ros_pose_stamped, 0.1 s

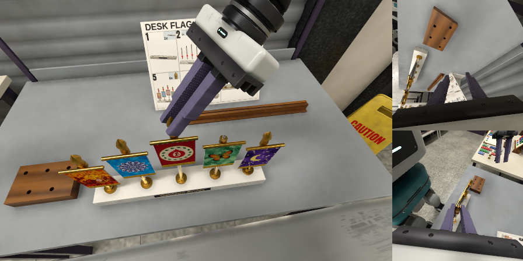R 332 -5 302, -18 62 -77, 96 28 0, 17. L 462 411 263, 42 -53 -74, 78 62 0, 51. Base. Head -10 55. Camera 141 -12 546, 56 -10 -82, -17 -99 0
right_pose: {position: {x: 0.3321, y: -0.0046, z: 0.3022}, orientation: {x: -0.562, y: -0.753, z: -0.205, w: 0.273}}
right_gripper: {position: 0.0174}
left_pose: {position: {x: 0.4615, y: 0.4112, z: 0.2629}, orientation: {x: 0.405, y: 0.841, z: -0.158, w: 0.323}}
left_gripper: {position: 0.0508}
base: {forward: 0.0000, left: 0.0000, turn_left: 0.000}
head: {pan: -0.172, tilt: 0.960}

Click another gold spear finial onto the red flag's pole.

right_pose: {position: {x: 0.3310, y: -0.0048, z: 0.3004}, orientation: {x: -0.562, y: -0.753, z: -0.205, w: 0.273}}
right_gripper: {position: 0.0001}
